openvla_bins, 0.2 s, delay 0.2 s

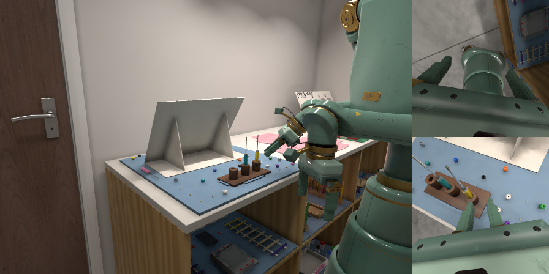R 232 56 895, -65 67 35, 26 -24 94, 26. L 271 164 598, 0 97 23, -10 -23 97, 110. Base. Camera 1142, 0 -97 -23

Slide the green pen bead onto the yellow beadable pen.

132 127 132 120 129 102 59 128 128 128 128 128 128 255 128 128 128
